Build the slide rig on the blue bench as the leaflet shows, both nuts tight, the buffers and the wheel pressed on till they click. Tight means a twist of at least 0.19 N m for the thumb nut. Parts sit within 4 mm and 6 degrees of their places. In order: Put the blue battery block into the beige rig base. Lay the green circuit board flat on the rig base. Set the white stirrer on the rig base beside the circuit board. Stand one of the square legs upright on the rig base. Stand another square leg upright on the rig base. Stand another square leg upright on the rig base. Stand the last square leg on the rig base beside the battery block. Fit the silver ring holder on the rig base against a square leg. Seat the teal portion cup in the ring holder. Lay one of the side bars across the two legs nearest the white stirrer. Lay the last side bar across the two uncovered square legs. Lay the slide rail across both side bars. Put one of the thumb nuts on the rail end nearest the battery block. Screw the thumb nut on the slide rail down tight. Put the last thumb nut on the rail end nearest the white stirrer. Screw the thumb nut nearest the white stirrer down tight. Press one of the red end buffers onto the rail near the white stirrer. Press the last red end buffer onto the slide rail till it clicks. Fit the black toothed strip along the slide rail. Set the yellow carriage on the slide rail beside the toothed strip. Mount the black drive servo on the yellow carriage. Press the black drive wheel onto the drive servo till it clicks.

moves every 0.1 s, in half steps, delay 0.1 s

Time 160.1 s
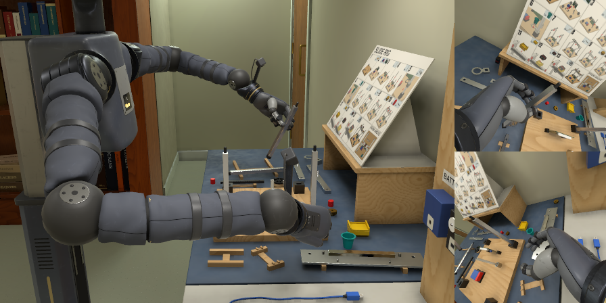C518 R534603460483547587597524506036t515522624i524572625m506573625r490540566l479539560e441568399 L543582580520549415411472463008t515464624i523442625m506441625r490458556l478459551e449540660

L509496467484518482500
L507496470486516486500
L507494476489512489500
L505494480491510489500
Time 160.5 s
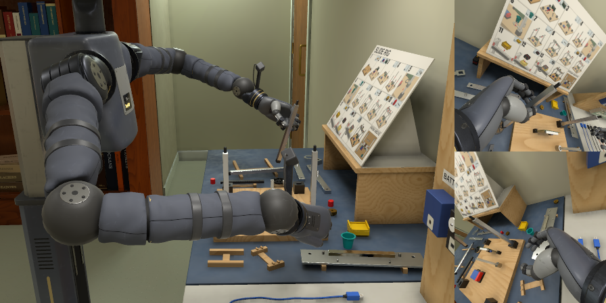C518 R534603460483547587597524506036t515522624i524572625m506573625r490540566l479539560e441568399 L545581573513538408405480478008t515464624i523442625m506441625r490458556l478459551e453541659

L507496479491510489500
L507496476490512487500
L505498474488514486500
L505496472487516485500
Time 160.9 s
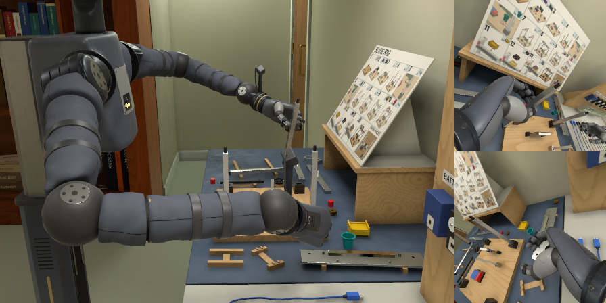C518 R534603460483547587597524506036t515522624i524572625m506573625r490540566l479539560e441568399 L546580568508530405402487487008t515464624i523442625m506441625r490458556l478459551e454552656

L509494470486516483500
L512500470484514485500
L511508469487512487500
L510520473493508490500
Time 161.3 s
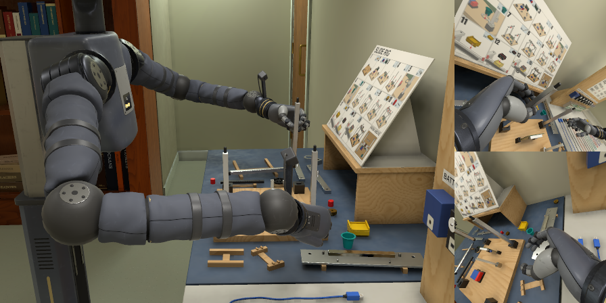C518 R534603460483547587597524506036t515522624i524572625m506573625r490540566l479539560e441568399 L548579561500519402400497499008t515464624i523442625m506441625r490458556l478459551e455570648

L507530479
L504530484t501487496m500506497r500499499
L503524489
L503514494
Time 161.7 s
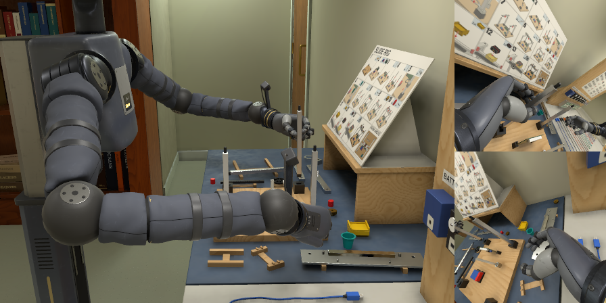C518 R534603460483547587597524506036t515522624i524572625m506573625r490540566l479539560e441568399 L549585557498517402400501502008t515464624i523442625m506441625r490457556l478459551e456576643

hold
L500500500
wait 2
L499500499
L499502499499498501500
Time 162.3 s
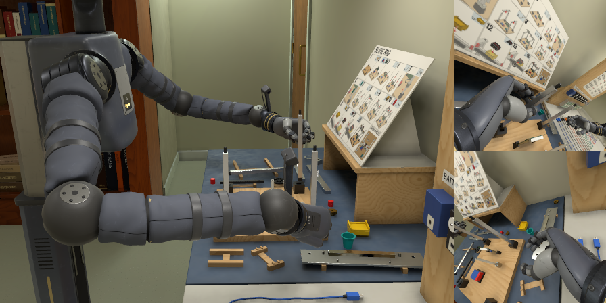C518 R534603460483547587597524506036t515522624i524572625m506573625r490540566l479539560e441568399 L549586556498517402400501502008t515464624i523442625m506441625r490457556l478459551e456577643

L499504499500498503500
L499506499500498503500
L500506500
L499508499500500503500
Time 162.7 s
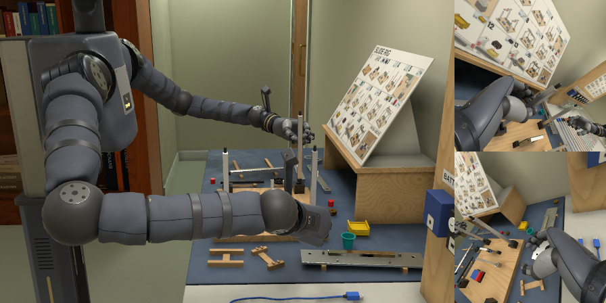C518 R534603460483547587597524506036t515522624i524572625m506573625r490540566l479539560e441568399 L549587556500517401400499500008t515464624i523442625m506441625r490457556l478459551e456577643

L500504497500500503500
hold
hold
L500502500
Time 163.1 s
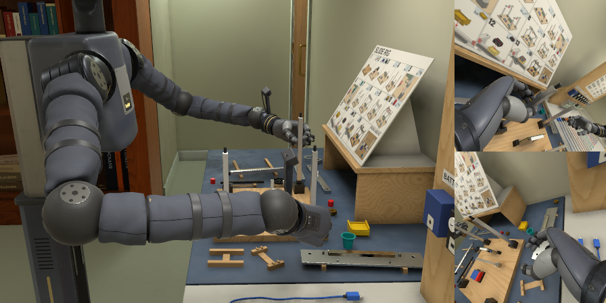C518 R534603460483547587597524506036t515522624i524572625m506573625r490540566l479539560e441568399 L549588556499517401400498500008t514464624i523442625m506441625r490457556l478459551e456577643

L500506500
L500506500
L500506500
L499506501
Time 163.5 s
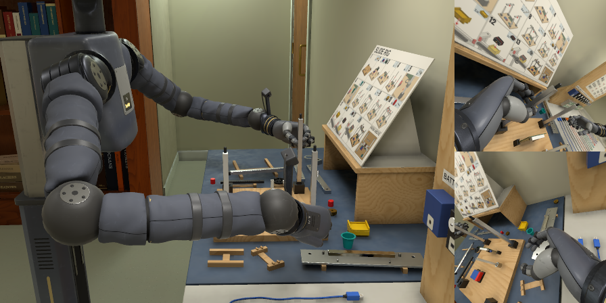C518 R534603460483547587597524506036t515522624i524572625m506573625r490540566l479539560e441568399 L549589556499517401400498500008t514464624i523442625m506441625r490457556l478459551e456577642

L499506501
L500506500
L500506500
L499506499
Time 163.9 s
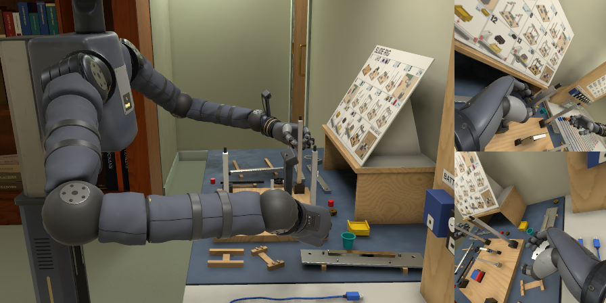C518 R534603460483547587597524506036t515522624i524572625m506573625r490540566l479539560e441568399 L549591556499517401400498500008t514464624i523442625m506441625r490457556l478459551e456578642

L499506499
hold
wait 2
L500502500
L501506499
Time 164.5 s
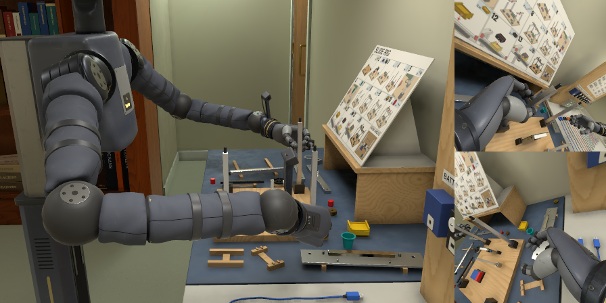C518 R534603460483547587597524506036t515522624i524572625m506573625r490540566l479539560e441568399 L549592556499517401400498500008t514464624i523442625m506441625r490457556l478459551e455579641

L501508499
L500508500
L499510501
L499510501
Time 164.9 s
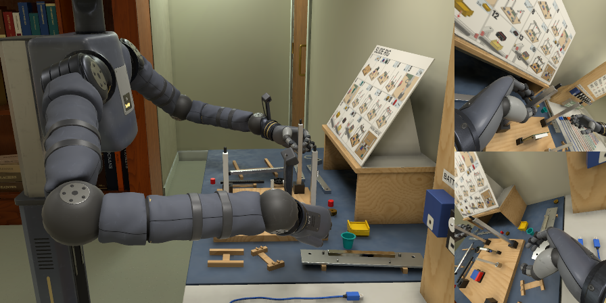C518 R534603460483547587597524506036t515522624i524572625m506573625r490540566l479539560e441568399 L549594556499517401400498500008t514464624i523442625m506441625r490457556l478459551e455581640

L499510501
L500510500
L501510499
L500508500
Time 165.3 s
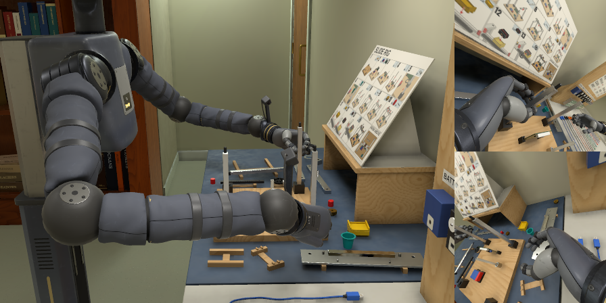C518 R534603460483547587597524506036t515522624i524572625m506573625r490540566l479539560e441568399 L549596556499517401400498500008t515464624i523442625m506441625r490457556l478459551e455582639

L500508500
hold
hold
Lt500490497i499506498m500504498
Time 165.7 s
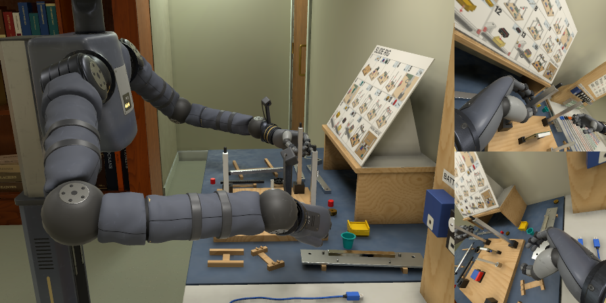C518 R534603460483547587597524506036t515522624i524572625m506573625r490540566l479539560e441568399 L550596556499517401400498500008t516464624i524442625m506441625r490457556l478459551e455583639

Lt500497499i500502499m500501499
L500504500t500501500i500499500m500499500
Lt500502500i500498500m500498500
Lt499500500i500499500m500499500
Lt500501500i500499500m500499500
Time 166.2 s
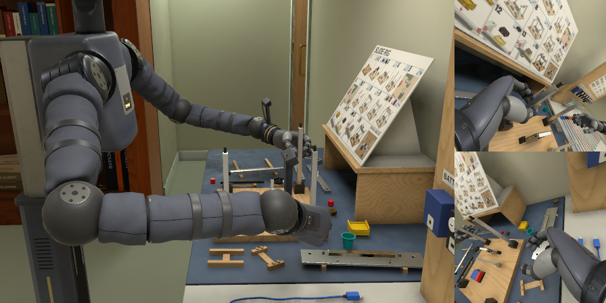C518 R534603460483547587597524506036t515522624i524572625m506573625r490540566l479539560e441568399 L550597555499517401400498500012t516467624i524440625m506439625r490457556l478459551e455583639

L499498501t500506500i500494500m500494500r500501501l500501501
Lt500506500r500501502l501503503
Lm500497501r500502506l500502505
Lr500501504
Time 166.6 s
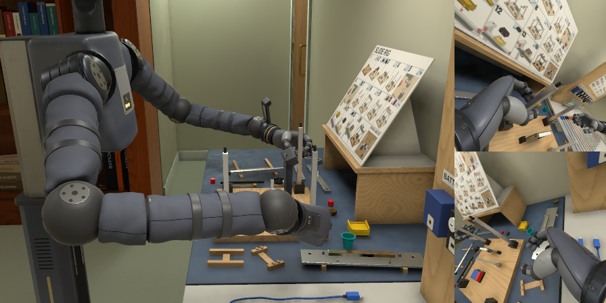C518 R534603460483547587597524506036t515522624i524572625m506573625r490540566l479539560e441568399 L549596556499517401400498500023t516472625i524434625m506434625r490459559l478461554e455582639

Lt500504500i500497500m500497500l500500502
Lt500506500i500495500m500495500r500500502l501499503
hold
Lr500500502l500500503
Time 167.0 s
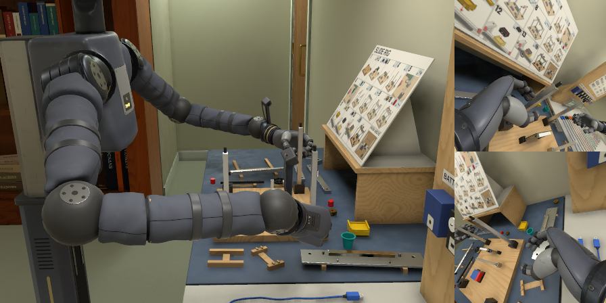C518 R534603460483547587597524506036t515522624i524572625m506573625r490540566l479539560e441568399 L549596556499517401400498500033t515477625i524430625m506430625r490459562l479460558e455582639

Lm500499500r500500502
Lr500500502
Lr500500502l501500501
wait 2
L500498517
L499496535
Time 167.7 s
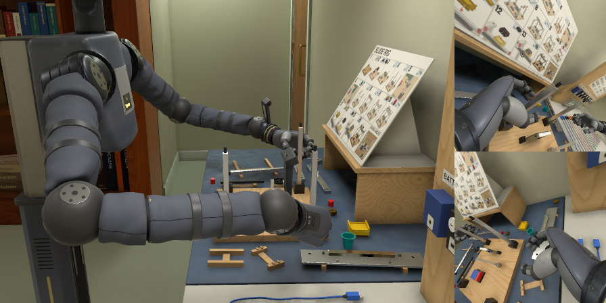C518 R534603460483547587597524506036t515522624i524572625m506573625r490540566l479539560e441568399 L549596556499517401400498500034t515478624i524429626m506429625r490459565l479461560e454582640

L498488557
L498478568
L500470566500498503500e484466534
L498470554503496506500
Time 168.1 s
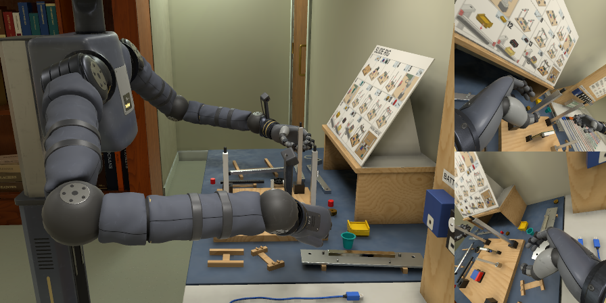C518 R534603460483547587597524506036t515522624i524572625m506573625r490540566l479539560e441568399 L549593569500517401400497500034t515478624i524429626m506429625r490459566l479461560e450578645

L496476538510490510500
L492488526516484515500t500499500
L489494520517482520500
L488494519517482520500
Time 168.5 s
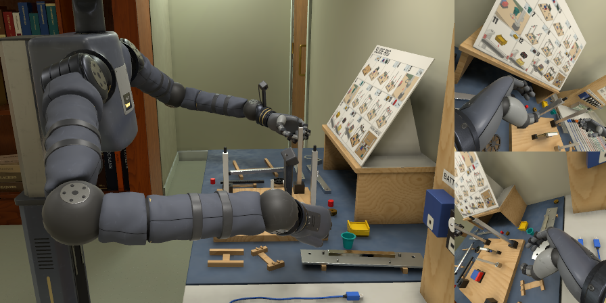C518 R534603460483547587597524506036t515522624i524572625m506573625r490540566l479539560e441568399 L549589576505524403401490492034t515478624i524429626m506429625r490459566l479461560e449568652

L488494519517482517500
L488496519514484517500m500501500
L488496519514484517500
L489496517516484518500
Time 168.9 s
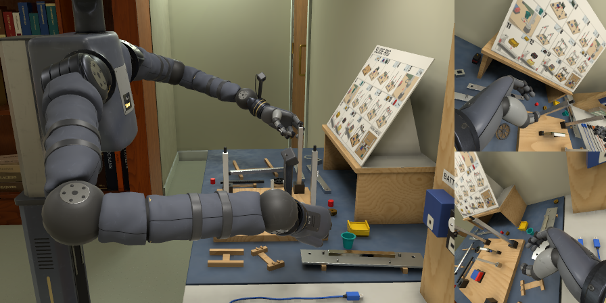C518 R534603460483547587597524506036t515522624i524572625m506573625r490540566l479539560e441568399 L546589580514537408405479477034t515477624i524429626m506429625r490459566l479461560e449549659

L492494520516482518500
L492496520517480520500
L492496520517480520500i500501500
L492498520517480520500
